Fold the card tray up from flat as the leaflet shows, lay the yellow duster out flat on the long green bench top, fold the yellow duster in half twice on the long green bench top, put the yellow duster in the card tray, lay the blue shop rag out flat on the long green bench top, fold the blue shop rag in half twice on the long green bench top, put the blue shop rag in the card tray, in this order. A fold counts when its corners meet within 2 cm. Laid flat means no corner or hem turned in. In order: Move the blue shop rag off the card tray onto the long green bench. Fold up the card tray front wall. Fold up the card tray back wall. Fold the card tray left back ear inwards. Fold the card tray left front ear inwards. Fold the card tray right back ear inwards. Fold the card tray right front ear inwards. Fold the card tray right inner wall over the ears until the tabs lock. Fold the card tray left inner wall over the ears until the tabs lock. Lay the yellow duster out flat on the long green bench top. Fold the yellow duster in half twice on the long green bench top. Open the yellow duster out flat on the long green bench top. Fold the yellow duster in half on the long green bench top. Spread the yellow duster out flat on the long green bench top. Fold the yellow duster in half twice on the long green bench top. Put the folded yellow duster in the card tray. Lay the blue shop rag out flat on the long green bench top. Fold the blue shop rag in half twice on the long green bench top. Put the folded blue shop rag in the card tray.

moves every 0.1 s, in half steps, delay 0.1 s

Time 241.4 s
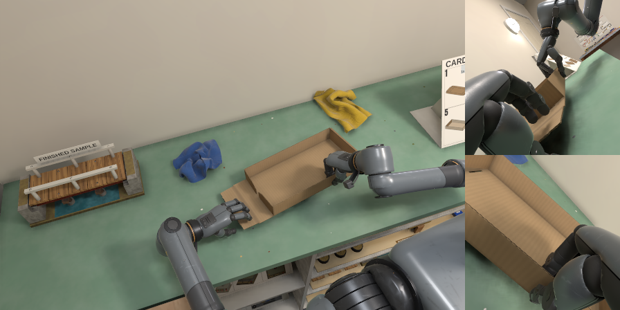C550 R562737417500600499443500582000t517539623i524552625m506551623r487549621e664713401 L487744386555577533434564462051t517487623i527420625m506420624r484420621e491718290

L505500519
L508500518500502500500
L511500515500502500500
L514500512
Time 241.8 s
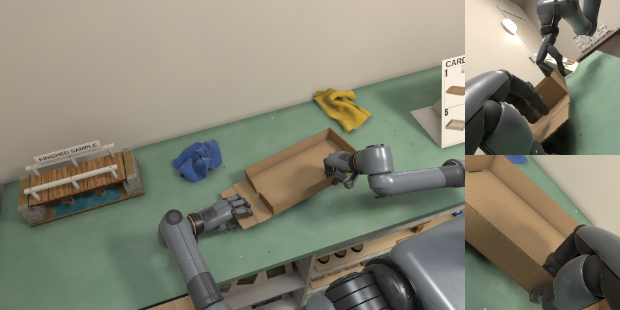C550 R562737417500600499443500582000t517539623i524552625m506551623r487549621e664713401 L489745390556577531432564464051t517487623i527420625m506420624r484420621e490718295

L517500511
L518500510
L518498510
Rt507536480r501492495 L516500509
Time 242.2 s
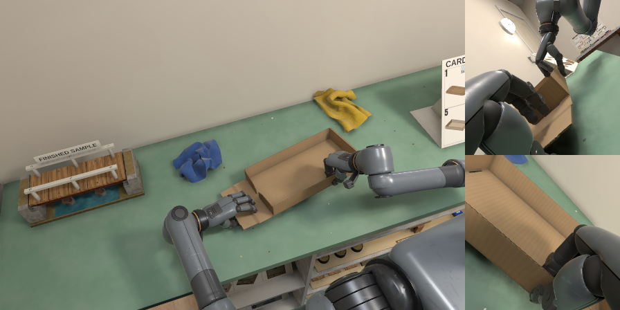C550 R562737417500600499443500582000t517539623i524552625m506551623r487549621e664713401 L492744393556577530432564464051t517487623i527420625m506420624r484420621e490719296

L510500506
L507500505
Lt500499500
hold
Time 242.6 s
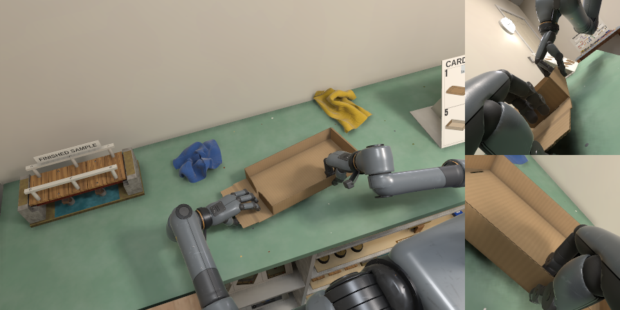C550 R562737417500600499443500582000t517539623i524552625m506551623r487548621e664713401 L494745394556577530432564464051t517487623i527420625m506420624r484420621e491719296

hold
R500506500
R500510500
R500516500 Lt500498500
R500518500
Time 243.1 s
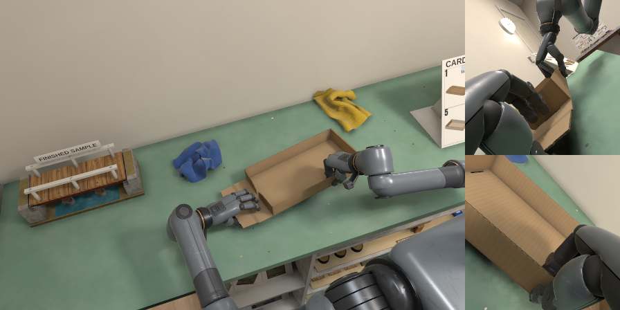C550 R562739417500600499443500582000t517539623i524552625m506551623r487548621e664713401 L494745394556577531432564464051t517487623i527420625m506420624r484420621e491719296

R500520500
R500522500
R500522500
R501520498
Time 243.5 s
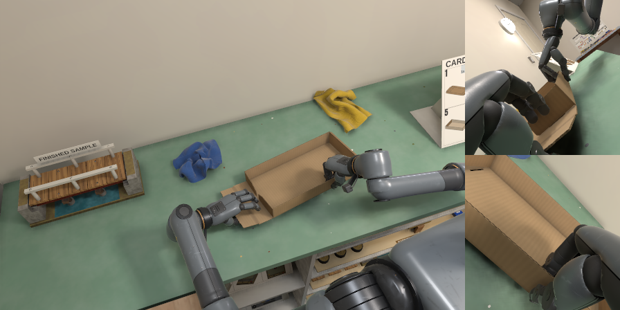C550 R562743418500600499443500582000t518539623i524551625m506551623r487548621e665714400 L494745394556577531432564464050t517486623i527420625m506420624r484420621e491719296

R501520498 Lt500499501
R500518500
R500514500
R500510500
